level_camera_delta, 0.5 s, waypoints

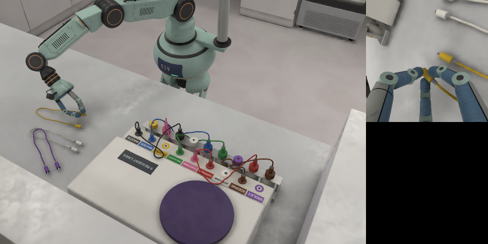R -406 977 1049, 61 69 -37, -60 72 35, 12, tips 0 -16 146, 13 4 146, -12 3 147. Base. Camera 1027, 1 70 71, 100 -1 0

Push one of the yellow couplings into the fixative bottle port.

R529408526511499513488t500500500i490499496m512499495 B500500500
